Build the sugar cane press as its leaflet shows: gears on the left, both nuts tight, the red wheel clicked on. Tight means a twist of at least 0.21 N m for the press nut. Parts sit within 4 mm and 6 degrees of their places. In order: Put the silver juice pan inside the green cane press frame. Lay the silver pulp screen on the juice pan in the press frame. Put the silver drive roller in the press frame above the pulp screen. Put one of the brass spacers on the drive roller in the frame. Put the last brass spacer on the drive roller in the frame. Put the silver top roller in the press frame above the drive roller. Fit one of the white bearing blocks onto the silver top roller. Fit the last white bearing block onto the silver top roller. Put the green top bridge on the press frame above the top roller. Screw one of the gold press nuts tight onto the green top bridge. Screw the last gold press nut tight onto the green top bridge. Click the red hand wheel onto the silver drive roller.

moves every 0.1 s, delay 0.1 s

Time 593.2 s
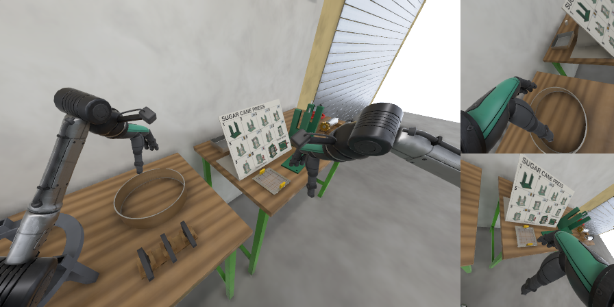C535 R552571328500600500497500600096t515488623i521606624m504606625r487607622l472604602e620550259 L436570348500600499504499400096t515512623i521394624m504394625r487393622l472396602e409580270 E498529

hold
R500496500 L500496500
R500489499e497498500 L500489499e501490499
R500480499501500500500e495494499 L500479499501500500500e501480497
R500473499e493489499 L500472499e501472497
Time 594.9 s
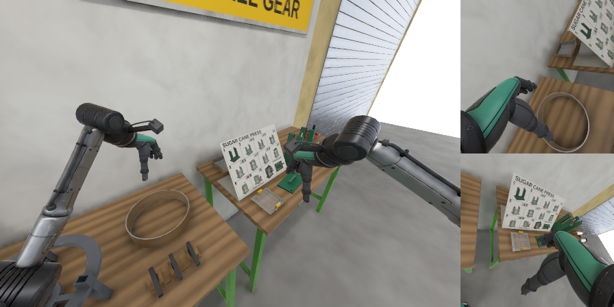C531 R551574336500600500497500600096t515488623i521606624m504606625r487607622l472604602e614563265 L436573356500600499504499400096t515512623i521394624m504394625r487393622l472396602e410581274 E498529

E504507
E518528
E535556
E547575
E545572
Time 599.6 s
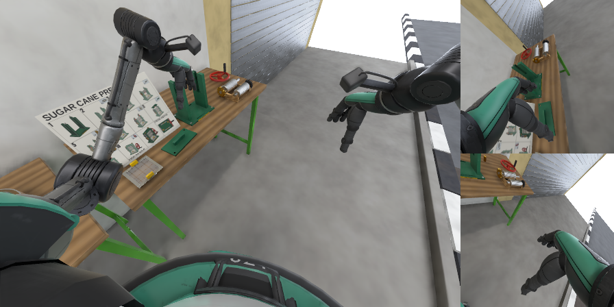C550 R573567327500600500518500598096t515488623i521606624m504606625r487607622l472604602e620556244 L464566370500600499482499402096t515512623i521394624m504394625r487393622l472396602e422574296 E510548

B524505500
B527506499
B530506499
B533507500
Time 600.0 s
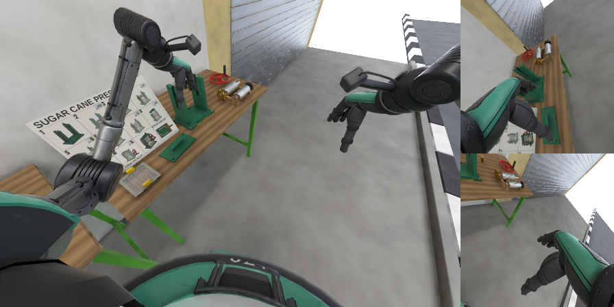C550 R573567327500600500518500598096t515488623i521606624m504606625r487607622l472604602e620556244 L465566370500600499482499402096t515512623i521394624m504394625r487393622l472396602e422574295 E510548

B536507500
B538508500
B540508499
B542509500
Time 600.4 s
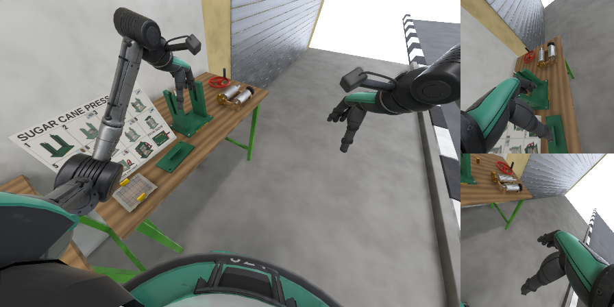C550 R573567327500600500518500598096t515488623i521606624m504606625r487607622l472604602e620556243 L464566370500600499482499402096t515512623i521394624m504394625r487393622l472396602e422574295 E510548

B544509499
B545510500
B546510499
B547510500
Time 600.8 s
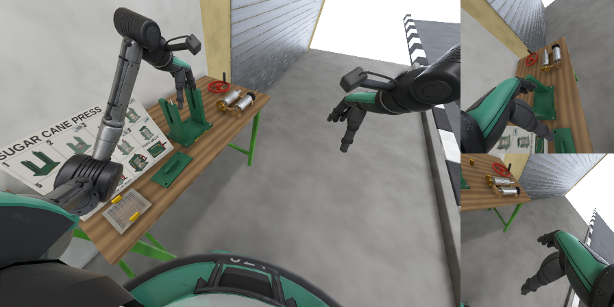C550 R573567327500600500518500598096t515488623i521606624m504606625r487607622l472604602e620556242 L464566370500600499482499402096t515512623i521394624m504394625r487393622l472396602e422574294 E510548

B547509499
B547510500
B546510500
B546510500
